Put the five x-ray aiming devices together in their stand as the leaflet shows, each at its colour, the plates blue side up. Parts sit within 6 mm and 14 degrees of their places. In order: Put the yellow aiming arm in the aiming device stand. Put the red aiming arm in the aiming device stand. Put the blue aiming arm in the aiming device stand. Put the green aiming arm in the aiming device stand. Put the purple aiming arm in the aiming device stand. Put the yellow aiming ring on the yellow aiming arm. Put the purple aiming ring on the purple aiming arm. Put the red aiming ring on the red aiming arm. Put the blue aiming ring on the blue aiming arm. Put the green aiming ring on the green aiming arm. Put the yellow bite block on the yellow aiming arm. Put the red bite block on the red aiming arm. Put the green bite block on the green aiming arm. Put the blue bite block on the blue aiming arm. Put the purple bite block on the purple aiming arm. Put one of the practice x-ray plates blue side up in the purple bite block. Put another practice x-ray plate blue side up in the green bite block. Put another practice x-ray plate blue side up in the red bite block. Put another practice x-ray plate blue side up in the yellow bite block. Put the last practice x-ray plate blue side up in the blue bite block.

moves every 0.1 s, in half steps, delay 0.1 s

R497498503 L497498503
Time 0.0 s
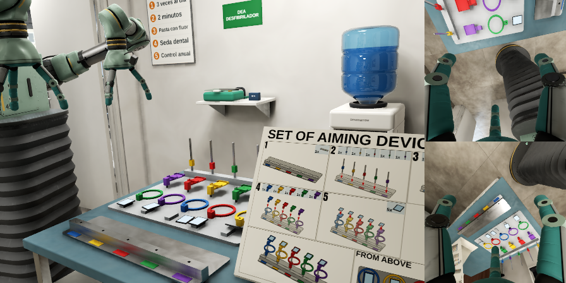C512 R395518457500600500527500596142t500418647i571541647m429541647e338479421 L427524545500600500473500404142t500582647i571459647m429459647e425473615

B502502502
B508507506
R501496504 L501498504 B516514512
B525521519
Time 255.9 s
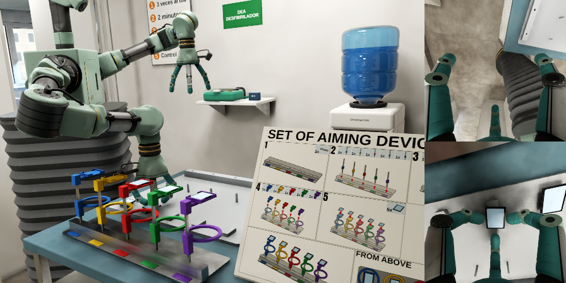C512 R455597496500600500479500598042t500471633i525514632m475514632e409521445 L476524608500600500508500400142t500582647i571459647m429459647e450473673

Rt500506500
Rt500505500i496498500m504498500
Rt500500499i498499499m501499499
Rt500501498i496497497m502499498
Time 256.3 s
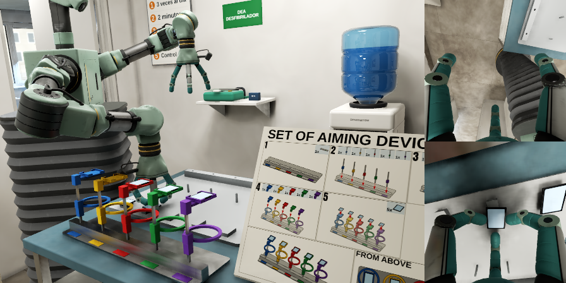C512 R455596496500600500479500598035t500475633i523514633m479512632e409521445 L476524608500600500508500400142t500582647i571459647m429459647e450473673

hold
Rt500503499i496496498m502499499
Ri497496499
hold
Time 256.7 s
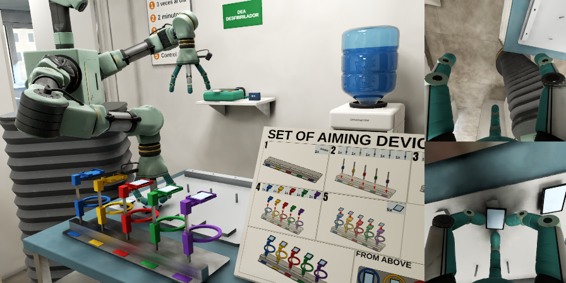C512 R455597496500600500479500598034t500474633i522514632m481511631e409521445 L476524608500600500508500400142t500582647i571459647m429459647e450473673

hold
R498474501
R496448499
R491412487500498500500
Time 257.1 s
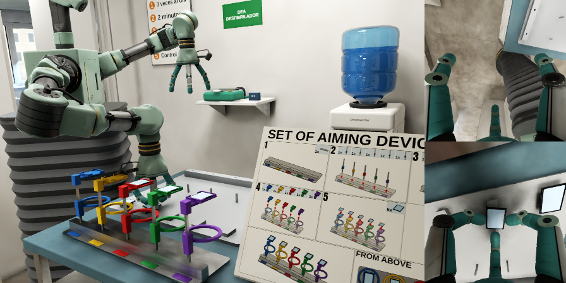C512 R455593496500600500479500598033t500474633i522514633m481511631e409520444 L476524608500600500508500400142t500582647i571459647m429459647e450473673

R483390471500494502500
R473380452498490501500i498495498
R465382435497486503500
R459390424495484503500
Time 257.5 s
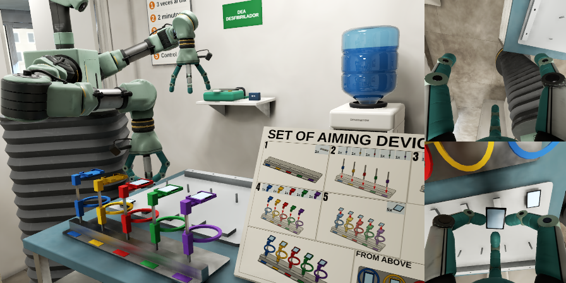C512 R451574488500600499474501596033t500474633i522514633m481511631e400509441 L476524608500600500508500400142t500582647i571459647m429459647e450473673

R456398419495484505500
R455418415495484505500
R455442417495484505500
R462470429495486503500
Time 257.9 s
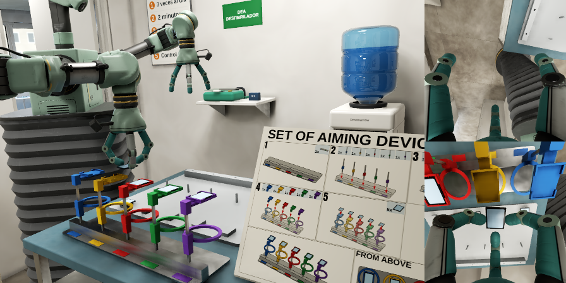C512 R444559473498600496464503593033t500474633i523514633m481511631e385498438 L476524608500600500508500400142t500582647i571459647m429459647e450473673

R470492447
R483502471498494501500
R491502487
hold
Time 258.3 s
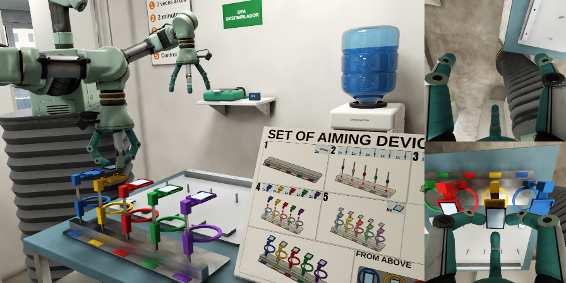C512 R440559466497600494460504592033t500474633i523514633m481511631e379494439 L476524608500600500508500400142t500582647i571459647m429459647e450473673

hold
hold
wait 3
R498500501510500500500
R498504501520498503500
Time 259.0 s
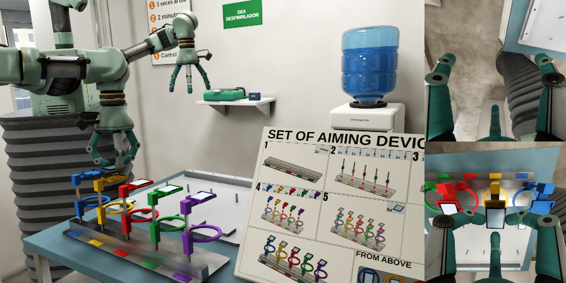C512 R440559466497600494460504591033t500474633i523514633m481511631e379494439 L476524608500600500508500400142t500582647i571459647m429459647e450473673

R498506500526496502500
R498506500526494502500e494506500
R498508500520496503500
R498512500
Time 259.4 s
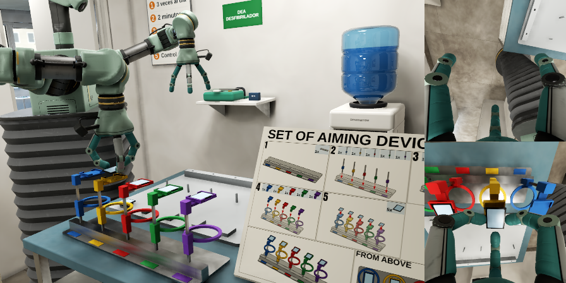C512 R440560466495600507458492590033t500474633i523514633m481511631e377494439 L476524608500600500508500400142t500582647i571459647m429459647e450473673

R498510501
R498510501
R496504501
R494500499498500500500
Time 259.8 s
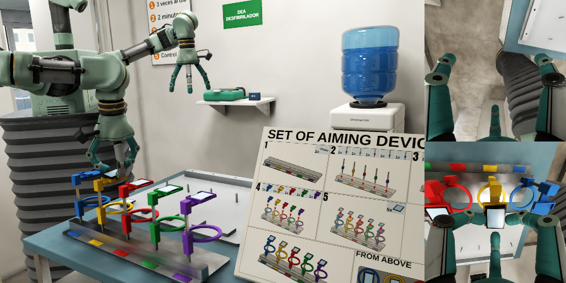C512 R440563466494599512457487589033t500474633i523514633m481511631e377494439 L476524608500600500508500400142t500582647i571459647m429459647e450473673

R496500499491500504500
R498502501485500511500
R503504503483500510500
R503502503488500507500
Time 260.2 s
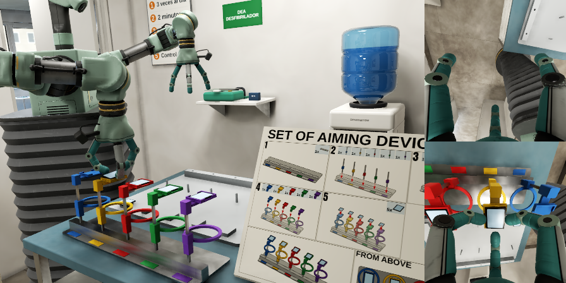C512 R440563466490599507458490590033t500474633i523514633m481511631e380496438 L475524608500600500508500400142t500582647i571459647m429459647e450473673

R501502502488500497500
R495500503486500488500
R493500504485498484500
R493498504489498485500i498496498
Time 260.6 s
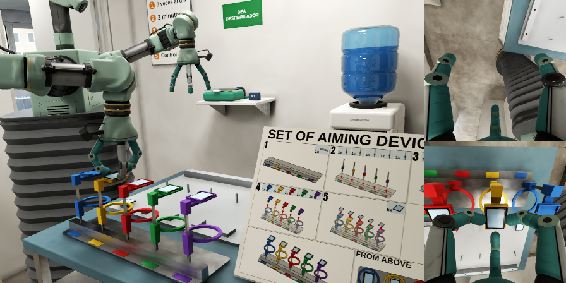C512 R441564466491600500458496591033t500474633i523514633m481511631e381496438 L476524608500600500508500400142t500582647i571459647m429459647e450473673

R497500505t500501500i499499500
Rt500499500i501500500m499500500
Rt500498500i502501500m498501500
hold
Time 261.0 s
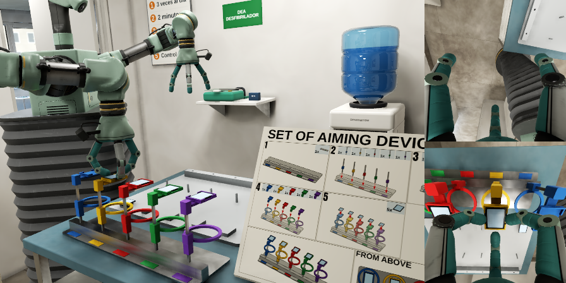C512 R440565466497600495457503590034t500474633i523514633m481511631e379495439 L476524608500600500508500400142t500582647i571459647m429459647e450473673

Ri500500499m497502501
Rt500498500i501500500m496502502
R497496503m496502502
hold
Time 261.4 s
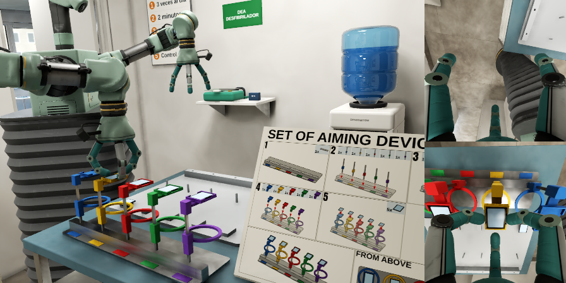C512 R440565466497600495457503590038t500472633i524514632m478513631e379495439 L476524608500600500508500400142t500582647i571459647m429459647e450473673

hold
Rm499501500
hold
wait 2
R497478503
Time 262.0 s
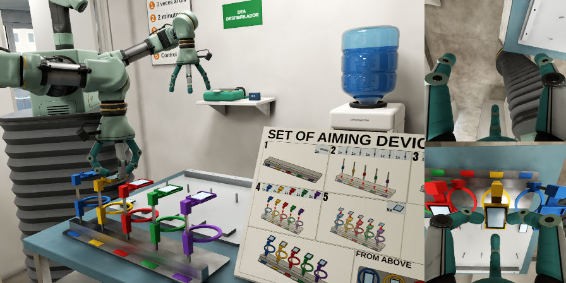C512 R440565466497600495457503590042t500470633i525514633m475515633e379495439 L476524608500600500508500400142t500582647i571459647m429459647e450473673

R497460503
R498450501
R498454501
R498468501
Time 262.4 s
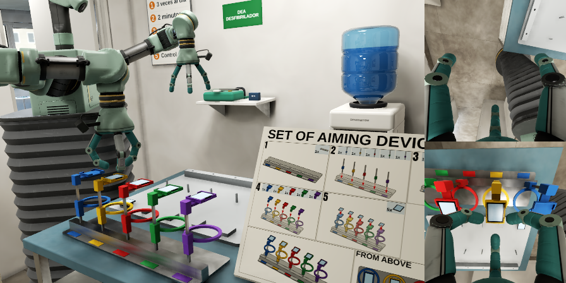C512 R440559466498600495457503590042t500470633i525514633m475515633e378494439 L476524608500600500508500400142t500582647i571459647m429459647e450473673

hold
hold
hold
B499501500
B493506500
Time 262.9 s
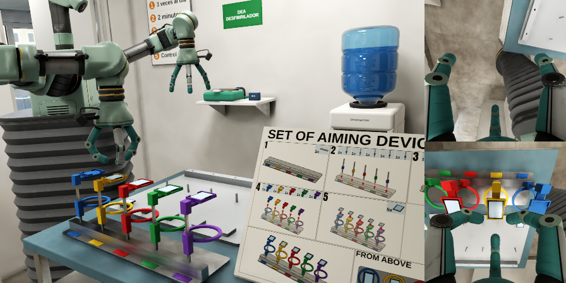C512 R440556466497600495457503590042t500470633i525514633m475515633e378494439 L476524608500600500508500400142t500582647i571459647m429459647e450473673

B482514500
B473520500
B474520500
B483514500
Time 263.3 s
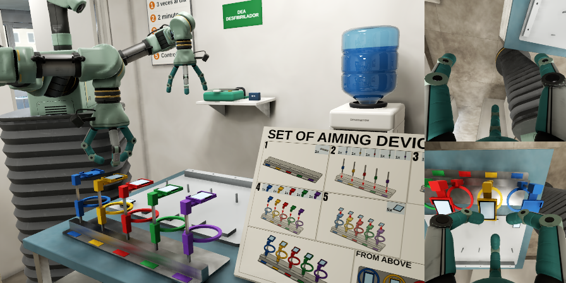C512 R433556471497600495457503590042t500470633i525514633m475515633e368493445 L468524613500600500508500400142t500582647i571459647m429459647e440473680

hold
hold
hold
hold
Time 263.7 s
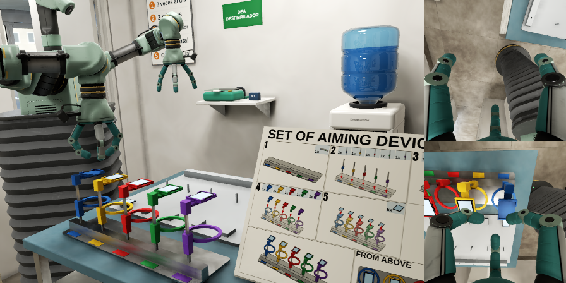C512 R428555475498600495457504590042t500470633i525514633m475515633e367494446 L463524617500600500508500400142t500582647i571459647m429459647e438473680

hold
hold
hold
hold
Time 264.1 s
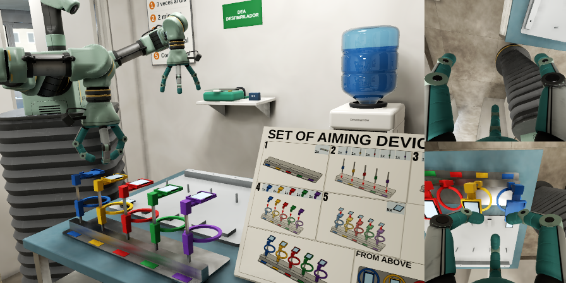C512 R429556473497600495457503590042t500470633i525514633m475515633e367494446 L465524615500600500508500400142t500582647i571459647m429459647e438473681

hold
hold
hold
hold
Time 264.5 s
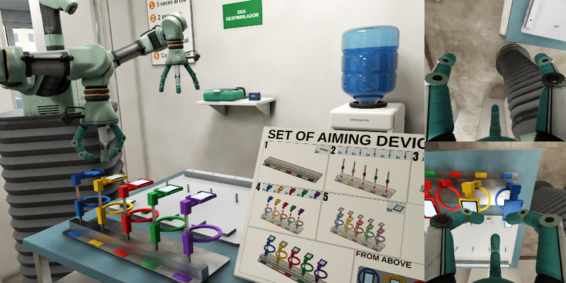C512 R430556473497600495457503590042t500470633i525514633m475515633e367494446 L465524615500600500508500400142t500582647i571459647m429459647e439473680

R496500517500476500500
R499506531502450500500
R504512542502428500500 L498498501
R505514545502422500500
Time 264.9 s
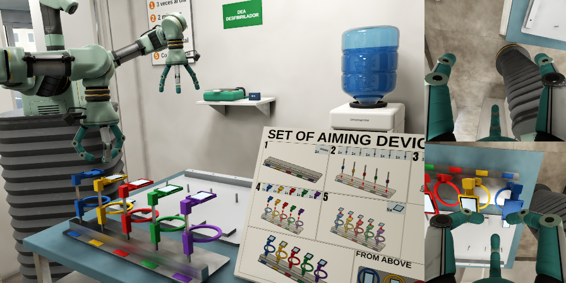C512 R429557476498600495446503584042t500470633i525514633m475515633e368494446 L464524615500600500508500400142t500582647i571459647m429459647e438473680

R505514547502418500500
R503514546502418500500
R502512548504418501500
R503512546502418500500
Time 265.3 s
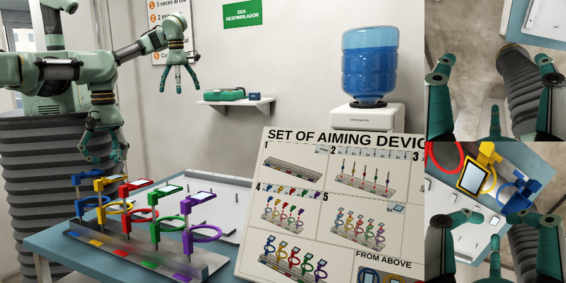C512 R431560484499600496410501544042t500470633i525514633m475515633e374497446 L465524615500600500508500400142t500582647i571459647m429459647e439473680

R503514546502418500500
R503514546502418500500
R503514546503420503500
R504516542504420501500
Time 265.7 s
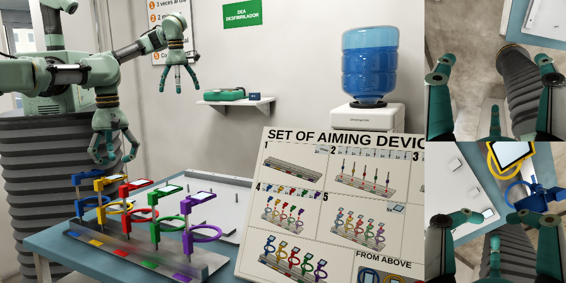C512 R432563492500600497400500496042t500470633i525514633m475515633e380502446 L465524615500600500508500400142t500582647i571459647m429459647e439473680

R502518540502418500500
R501520537502418500500
R501522535502418500500
R502524533502422500500
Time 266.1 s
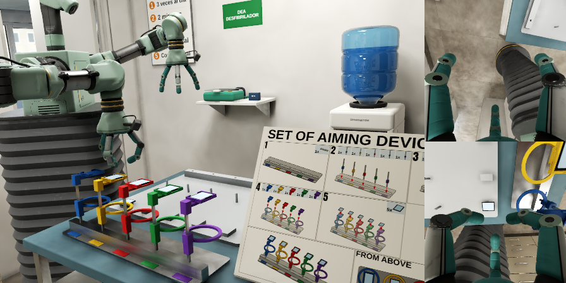C512 R433566498500600499411500455042t500470633i525514633m475515633e385505447 L465524615500600500508500400142t500582647i571459647m429459647e439473680

R502532532502434500500
R500544531502450500500
R499566529502472500500
R500582525
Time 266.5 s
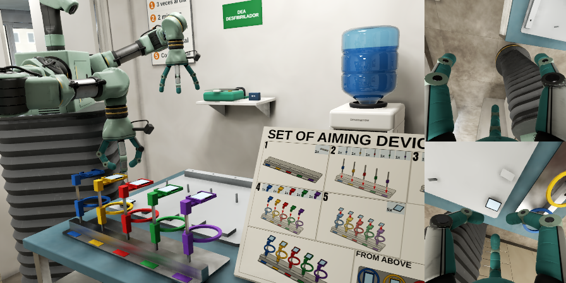C512 R433572503500600500437500422042t500470633i525514633m475515633e390511448 L465524615500600500508500400142t500582647i571459647m429459647e439473680

R499578514e520534511
R498560508e513524507
R498532501e505510503
hold
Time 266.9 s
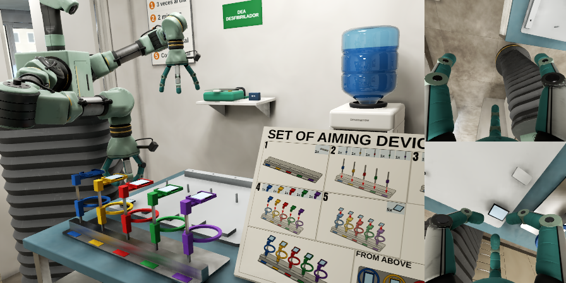C512 R434585506499600501441500419042t500470633i525514633m475515633e393516450 L465524615500600500508500400142t500582647i571459647m429459647e439473680

R498500501
hold
hold
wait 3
R499510504500498500500
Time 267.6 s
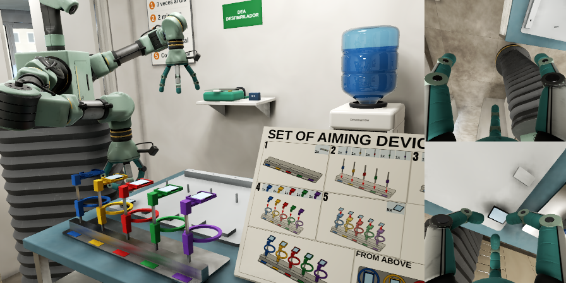C512 R434587506500600501441501419042t500470633i525514633m475515633e393517450 L465524615500600500508500400142t500582647i571459647m429459647e439473680

R503522505
R503534505
R501538502
R500534502
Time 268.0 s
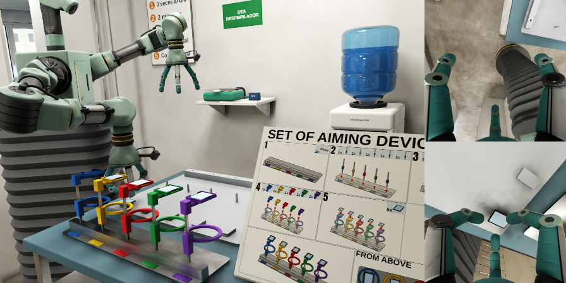C512 R434592507500600501442500419042t500470633i525514633m475515633e394519450 L465524615500600500508500400142t500582647i571459647m429459647e439473680

R498528501
R498516501
R498506501
hold
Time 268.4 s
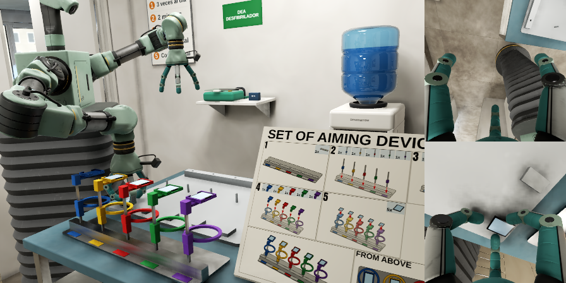C512 R434597507500600501442501419042t500470633i525514633m475515633e394521451 L465524615500600500508500400142t500582647i571459647m429459647e439473680

Rt500506500i496498500m504498500
hold
Rt500505500i496498500m504497500
Rt500500499i498499499m502499499
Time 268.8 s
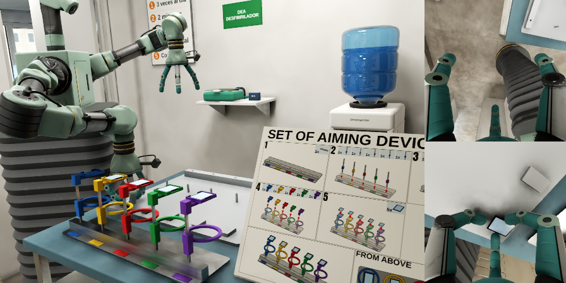C512 R434597507500600501442501419035t500476633i523513633m477513633e394521451 L465524615500600500508500400142t500582647i571459647m429459647e439473680

Rt500500499i496498498m503498498
Rt500500499
Rt500501499i496499498
hold
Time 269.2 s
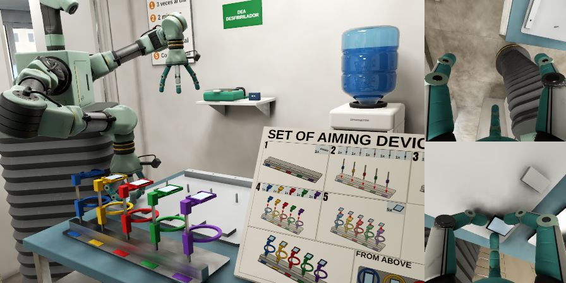C512 R434597507500600501442501419034t500476632i522512633m477511632e394521451 L465524615500600500508500400142t500582647i571459647m429459647e439473680

Rm504500498
hold
hold
hold
hold
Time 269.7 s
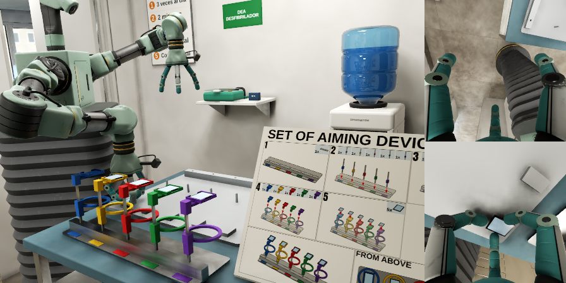C512 R434597507500600501442501419034t500477631i522512633m477511632e394521451 L465524615500600500508500400142t500582647i571459647m429459647e439473680

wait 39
R498480501
R498458501
R500424502
R500400502
R495386497
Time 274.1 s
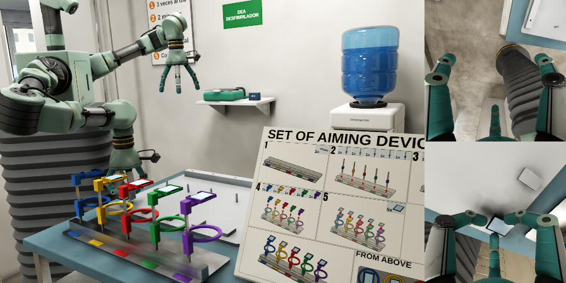C512 R434589507500600501442501419034t500477631i522512633m477512632e394517450 L465524615500600500508500400142t500582647i571459647m429459647e439473680

R491382487
R482390467498500501500
R471404443495500503500
R460426422495502505500
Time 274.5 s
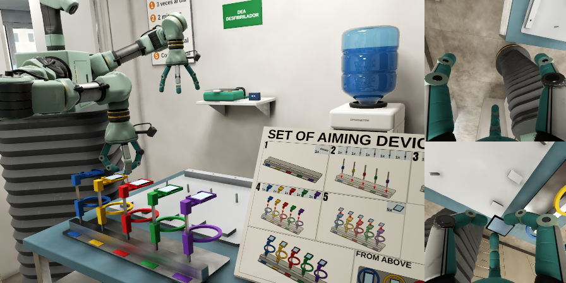C512 R434571504500600500442500419034t500477631i522512633m477512632e390510448 L465524615500600500508500400142t500582647i571459647m429459647e439473680

R455446408495502505500
R457464409
R459474418497502503500
R468482438497502503500
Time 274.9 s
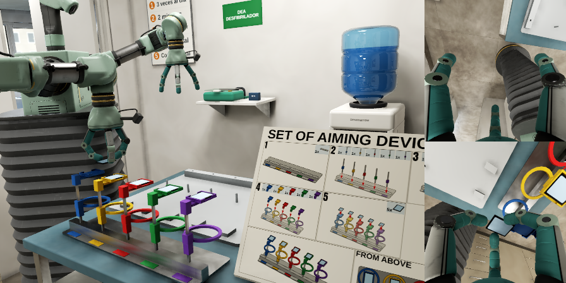C512 R426560488498600498441497419034t500477631i522512633m477512632e370494446 L464524615500600500508500400142t500582647i571459647m429459647e439473680

R478486455e458480502
R487490476498500501500
hold
hold
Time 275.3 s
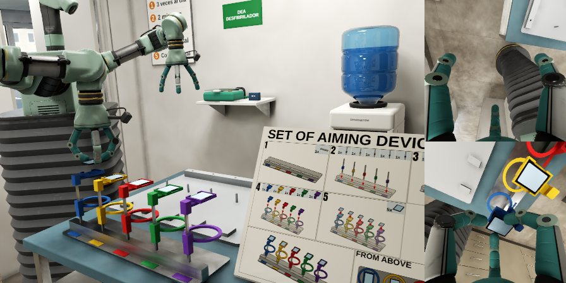C512 R422558480496600497441495420034t500477631i522512633m477512632e364491447 L465524615500600500508500400142t500582647i571459647m429459647e439473680

hold
hold
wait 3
R498504501508498502500
R496508499516498502500
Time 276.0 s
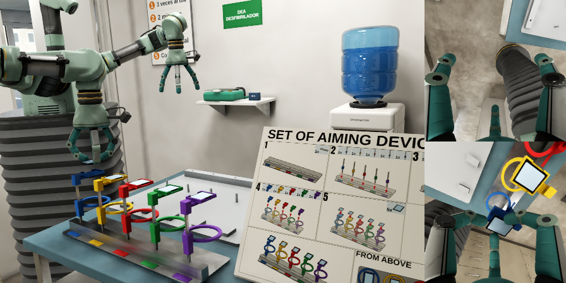C512 R422558480496600496441495420034t500477631i522512633m477512632e364491447 L465524615500600500508500400142t500582647i571459647m429459647e439473680

R497512497524498504500
R495512497524498504500
R496514499517498504500
R498514501
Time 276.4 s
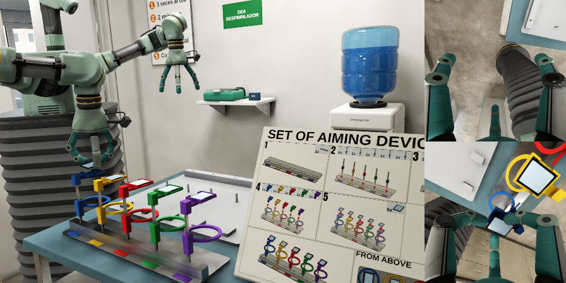C512 R422561480494600507442502419034t500477631i522512633m477512632e362491447 L465524615500600500508500400142t500582647i571459647m429459647e439473680

R497512503
R498508501
R496504499
R494500499498500500500
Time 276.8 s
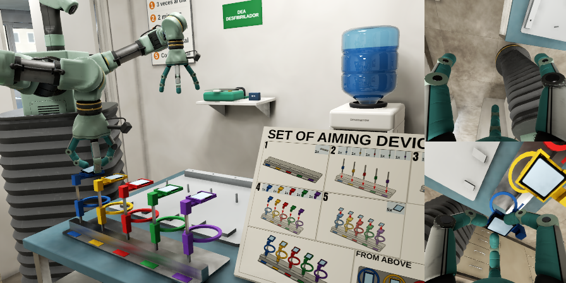C512 R422563480493599511442505419034t500477631i522512633m477512632e362491447 L465524615500600500508500400142t500582647i571459647m429459647e439473680

R496500499491500504500
R498502501485500511500
R501504502485500511500
R504502501488500507500
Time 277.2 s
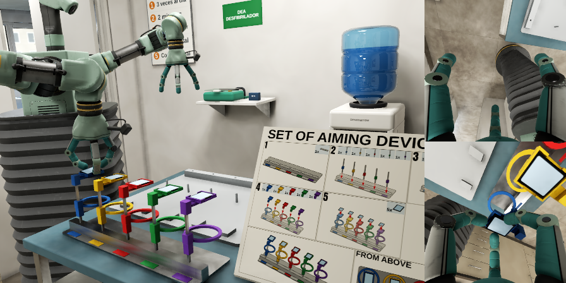C512 R421564479490599507442500418034t500477631i522512633m477512632e364491446 L464524615500600500508500400142t500582647i571459647m429459647e439473680

R501500502486500497500
R497500503485498486500
R495500505487498484500
R493500504491498485500
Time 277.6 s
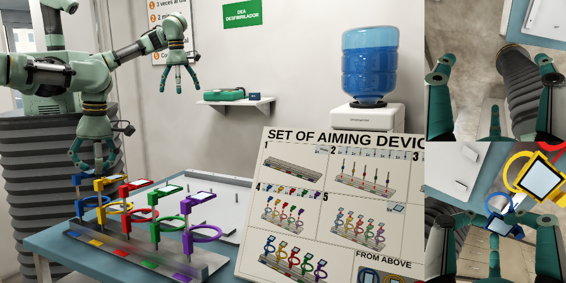C512 R422565479492600498442493419034t500477631i522512633m477512632e366492446 L465524615500600500508500400142t500582647i571459647m429459647e439473680

R495500505496500493500t500499500i498500498m503500499
R499498504t500496501i501502499m500502500
R501498504t500495501i502503500m498503500
Rt500496501i502503500
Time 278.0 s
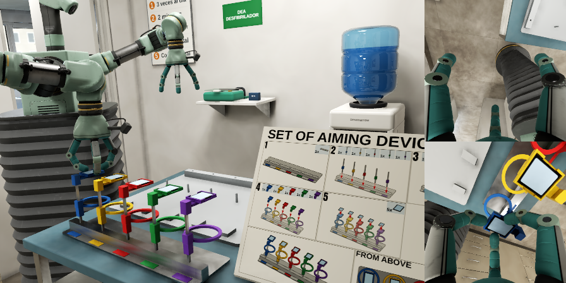C512 R422565479496600495442494419035t500475632i523512632m477512632e365492446 L464524615500600500508500400142t500582647i571459647m429459647e439473680

Ri502501501
hold
hold
hold
